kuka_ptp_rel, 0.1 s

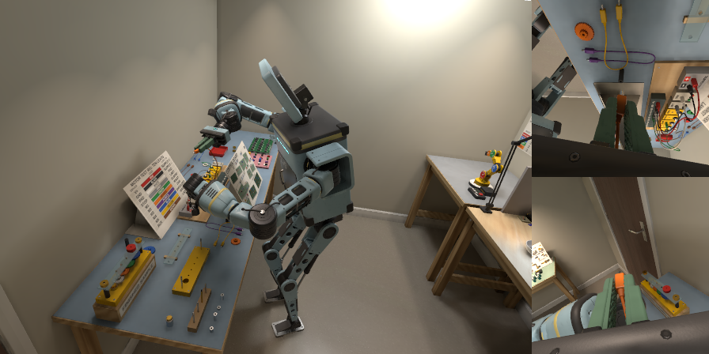R joints 126 19 -90 109 40 -48 -98, 510 118 521, 69 68 -26, 68 -73 -11, 11. L joints 88 30 -72 86 106 -86 -77, 467 73 225, -33 -47 -82, 77 -63 6, 11. Torso joints 476. Base. Camera 570 1153 995, -26 -83 -49, -96 26 8

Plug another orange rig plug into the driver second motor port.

R: PTP_REL {A1 -0.05, A2 0.11, A3 -0.02, A4 -0.02, A5 0.01, A6 0.12, A7 -0.05}
R: GRIP(0.0)
L: PTP_REL {A1 0.04, A2 -0.16, A3 -0.03, A4 -0.19, A5 -0.01, A6 -0.04, A7 -0.01}
L: GRIP(0.0)
SET_base({forward 1.1, left -1.1, turn_left -0.15})
